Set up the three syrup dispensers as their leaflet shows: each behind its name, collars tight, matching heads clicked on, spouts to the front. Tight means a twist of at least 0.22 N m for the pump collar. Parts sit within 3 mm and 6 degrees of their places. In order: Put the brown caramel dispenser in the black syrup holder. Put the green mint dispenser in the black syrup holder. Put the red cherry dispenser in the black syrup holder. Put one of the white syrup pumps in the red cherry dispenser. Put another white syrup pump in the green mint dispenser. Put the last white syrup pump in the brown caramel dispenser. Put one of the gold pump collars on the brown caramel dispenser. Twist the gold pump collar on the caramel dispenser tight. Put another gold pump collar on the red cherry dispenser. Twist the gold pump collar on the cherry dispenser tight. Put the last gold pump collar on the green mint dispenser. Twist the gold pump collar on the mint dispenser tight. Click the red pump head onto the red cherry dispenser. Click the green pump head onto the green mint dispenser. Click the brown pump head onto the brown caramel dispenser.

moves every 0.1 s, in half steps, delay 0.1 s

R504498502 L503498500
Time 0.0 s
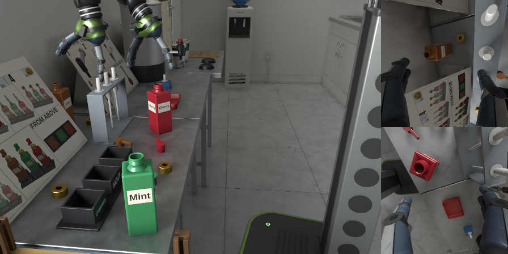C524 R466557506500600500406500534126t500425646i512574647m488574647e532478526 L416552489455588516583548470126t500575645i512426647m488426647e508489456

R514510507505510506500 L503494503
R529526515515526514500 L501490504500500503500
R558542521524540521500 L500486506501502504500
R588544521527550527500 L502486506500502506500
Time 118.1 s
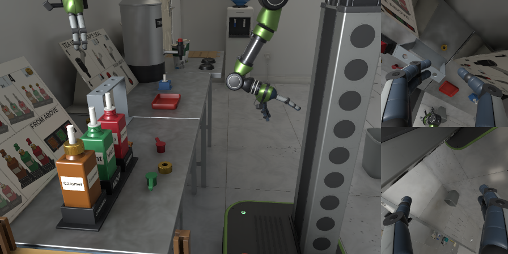C524 R592621558566574508437550559126t500425646i512574647m488574647e575508563 L410539506500600500457500590051t500534646i512466647m488466647e502483469

R500554500e484550500 L503554500e497548500
R500566500e456552501 L503564500e497550500
R500564500e466554501 L503562500e497552500
R503562500e472554501 L502560499e497552500
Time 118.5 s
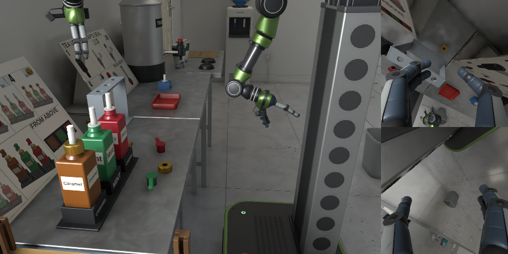C524 R592630558566574508437550559126t500425646i512574647m488574647e573516563 L411548506500600500457500590051t500534646i512466647m488466647e502490469

R503556500e489554499 L502556499e497552500
R503554500e500554500 L504552499e497552500
R502552499e500554500 L504552499e497552500
R502552499e506554500 L503550500e496550501
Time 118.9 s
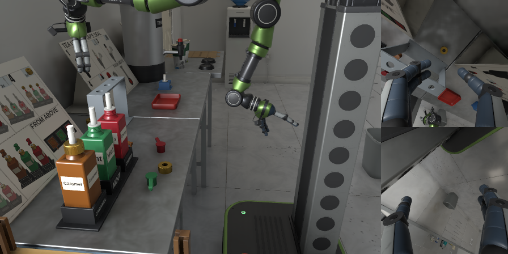C524 R592640558566574508437550559126t500425646i512574647m488574647e569524563 L410558506500600500457500590051t500534646i512466647m488466647e502499469

R502554499e497554500 L502552499e496550501
R500556500e493554501 L502554499e496550501
R500554500e503556500 L502552499e497552500
R500552500e506556500 L502552499e497552500
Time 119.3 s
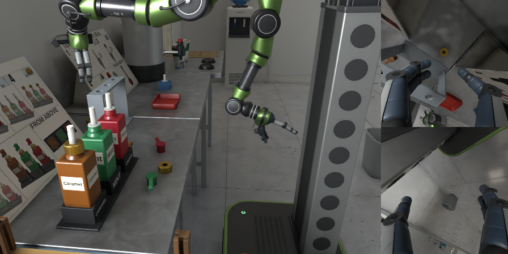C524 R593649558566574508437550559126t500425646i512574647m488574647e569533563 L410567506500600500457500590051t500534646i512466647m488466647e502508469

R502552499e504556499 L503550500e497552500
R503552500e503554500 L503550500e497552500
R503554500e494554500 L503552500e497552500
R502554499e496554501 L502554499e497552500
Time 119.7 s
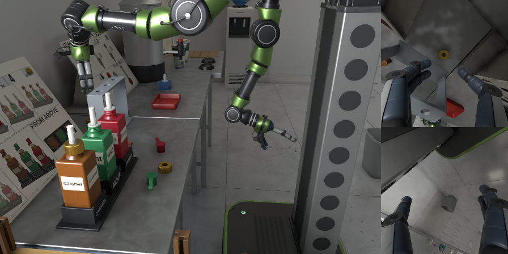C524 R592657558566574508437550559126t500425646i512574647m488574647e570542563 L410576506500600500457500590051t500534646i512466647m488466647e502517469

R502554499e494554500 L502554499e497552500
R500554500e497554500 L502552499e497552500
R500552500e510556499 L503550500e497552500
R500544500e534558499 L503542500e497552500
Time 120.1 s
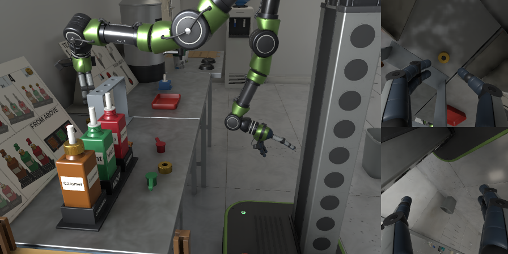C524 R593666558566574508437550559126t500425646i512574647m488574647e570551563 L410585506500600500457500590051t500534646i512466647m488466647e502526469

R503534500e543550500 L503532500e497544500
Re531532499 L502518499
hold
hold
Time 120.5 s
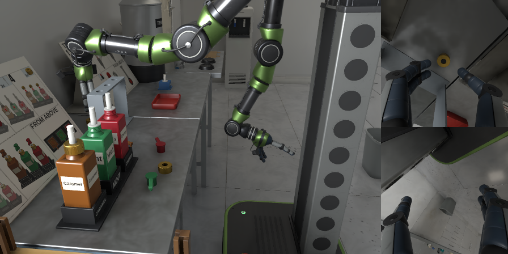C524 R592672558566574508437550559126t500425646i512574647m488574647e575559563 L410591506500600500457500590051t500534646i512466647m488466647e502534469

hold
hold
hold
L504524502
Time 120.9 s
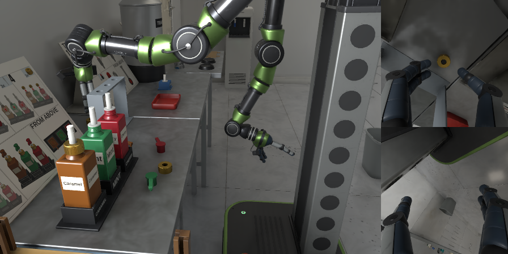C524 R593673558566574508437550559126t500425646i512574647m488574647e576560563 L410591506500600500457500590051t500534646i512466647m488466647e502534469

L504546502502500499500
L506560500
L503558500
L504548499
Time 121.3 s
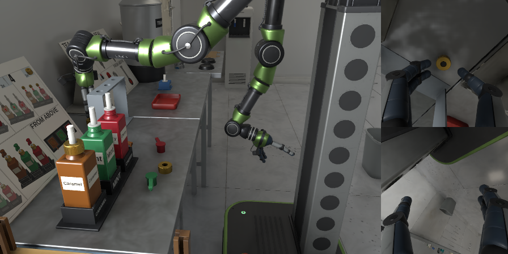C524 R593673558566574508437550559126t500425646i512574647m488574647e576560563 L411596506500600500457500590051t500534646i512466647m488466647e502534469

L503536500
L502520499
L502510499
L502502499
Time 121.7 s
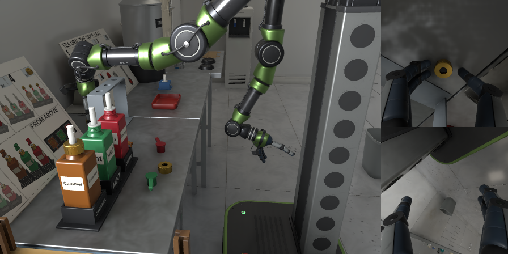C524 R593673558566574508437550559126t500425646i512574647m488574647e576560563 L411604506500600500457500590051t500534646i512466647m488466647e501533469

hold
hold
Lt500495500i500505500m500505500
hold
Lt500495500i500505500m500505500
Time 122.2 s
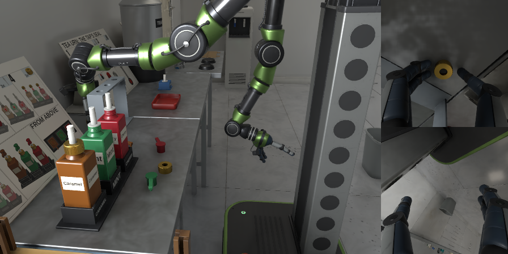C524 R593673558566574508437550559126t500425646i512574647m488574647e576560563 L411604506500600500457500590047t500532646i512468647m488468647e501533469

Lt500495500i500505500m500505500
Lt500495500i500505500m500505500
Lt500495500i500505500m500505500
Lt500495500i500505500m500505500
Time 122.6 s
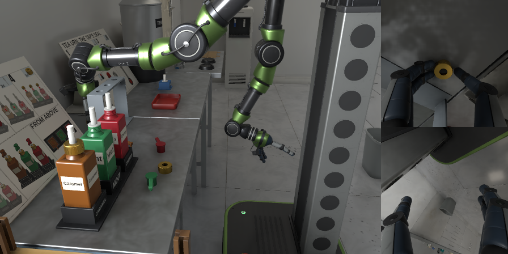C524 R593673558566574508437550559126t500425646i512574647m488574647e576560563 L411604506500600500457500590036t500527646i512474647m488473647e501533469

Lt500495500i500505500m500505500
Lt500499500i500501500m500501500
Lt500495498i500504498m500504498
Lt500490496i500508497m500508497
Lt500486495i500511497m500510497
Li500510497
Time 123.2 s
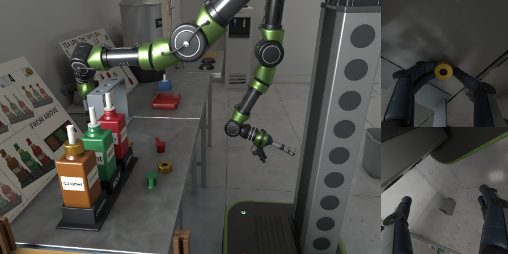C524 R593673558566574508437550559126t500425646i512574647m488574647e576560563 L411604506500600500457500590029t500523645i512477646m488477646e501533469

Lt500488496m500510497
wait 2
R502498499 L503496500
R500490500e496490501 L503488500e497488500
R500478500e494478500 L503478500e497476500
R502464499e493464501 L502464499e496460501
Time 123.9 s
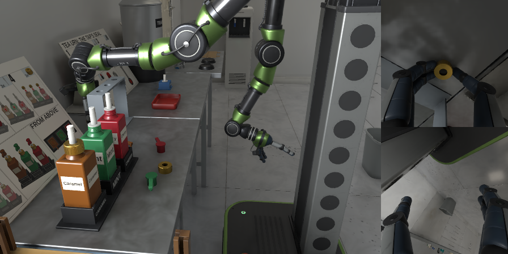C524 R592673558566574508437550559126t500425646i512574647m488574647e576560563 L411604506500600500457500590028t500522645i512477646m488477646e501533469

R502452499e500454500 L502452499e496450501
R502440499e516448500 L502438499e498446501
R502432499e528446499 L503430500e500446500
R503434500e521446500 L504434499e500444500
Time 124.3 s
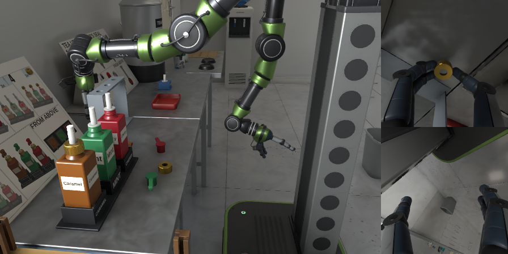C524 R592667558566574508437550559126t500425646i512574647m488574647e577553563 L411598506500600500457500590028t500522645i512477646m488477646e501526469

R501440502e507444499 L504438499e498442501
R503444500e497444500 L502444499e496440501
R500444500e497444500 L502444499e496440501
R502444499e500444500 L502442499e496442501
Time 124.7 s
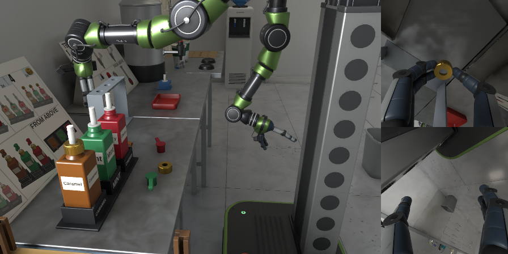C524 R593656558566574508437550559126t500425646i512574647m488574647e580544563 L411588506500600500457500590028t500522645i512477646m488477646e501518469

R502446499e496446501 L503444500e497442500
R502444499e497446500 L503442500e497442500
R500444500e497444500 L503442500e497442500
R500446500e494444500 L502444499e496442501
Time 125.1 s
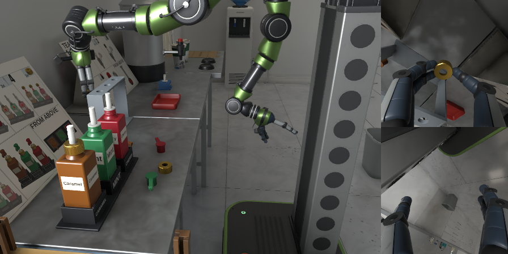C524 R592646558566574508437550559126t500425646i512574647m488574647e580535563 L411578506500600500457500590028t500522645i512477646m488477646e501509469

R503446500e494446500 L502446499e496442501
R502446499e494446500 L502446499e496442501
R502444499e500446500 L503442500e497442500
R502446499e494446500 L503444500e497442500
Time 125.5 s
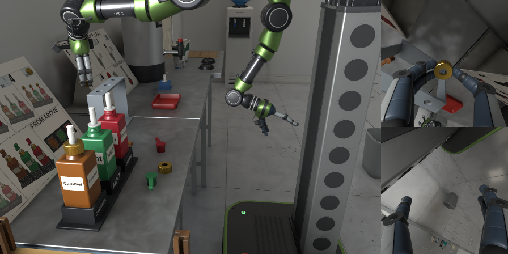C524 R592637558566574508437550559126t500425646i512574647m488574647e580526563 L411569506500600500457500590028t500522645i512477646m488477646e501499469

R503444500e497446500 L504444499e497442500
R503444500e497444500 L504444499e497442500
R501444502e496444501 L502444499e496440501
R500450500e484444500 L502448499e496440501
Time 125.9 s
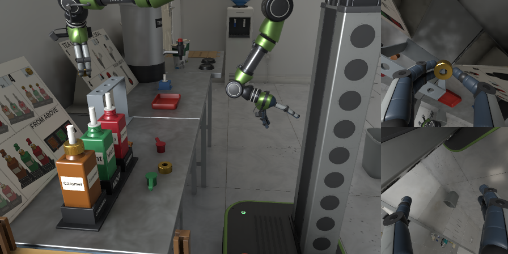C524 R592629558566574508437550559126t500425646i512574647m488574647e580517563 L411561506500600500457500590028t500522645i512477646m488477646e501490469

R500460500e466448501 L502458499e493442501
R502472499e469462501 L503472500e496456501
Re479480500
hold
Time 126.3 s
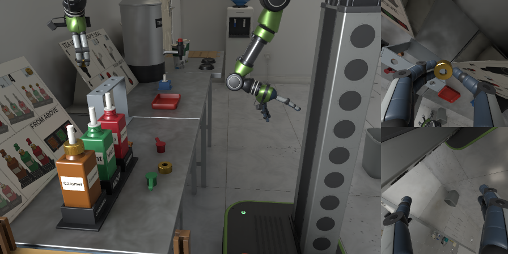C524 R592621558566574508437550559126t500425646i512574647m488574647e576508563 L411553506500600500457500590028t500522645i512477646m488477646e501482469

hold
hold
hold
hold
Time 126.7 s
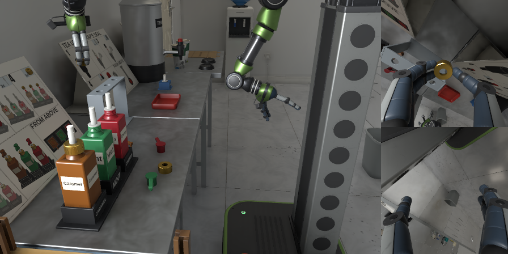C524 R592621558566574508437550559126t500425646i512574647m488574647e575507563 L411552506500600500457500590028t500522645i512477646m488477646e501481469

hold
hold
L502496499
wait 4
B498503500
B493511500
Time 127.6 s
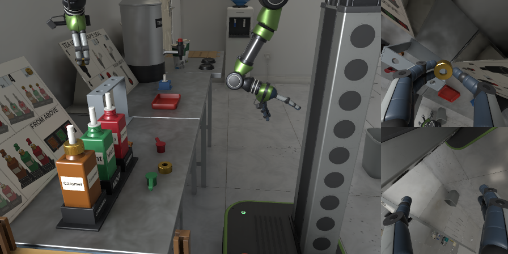C524 R592620558566574508437550559126t500425646i512574647m488574647e576507563 L411552506500600500457500590028t500522645i512477646m488477646e501481469

B486523500
B480534499
B474543499
B470550499
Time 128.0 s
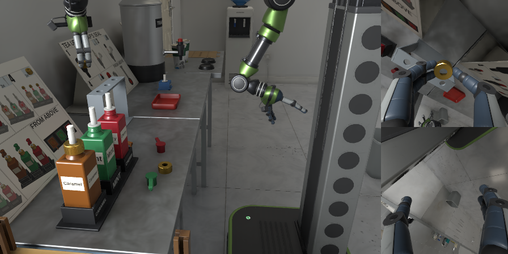C524 R598621547567574507437551559126t500425646i512574647m488574647e580507554 L416552496500600500457500590028t500522645i512477646m488477646e506481460

B468553500
B468552500
B470549499
B474543499
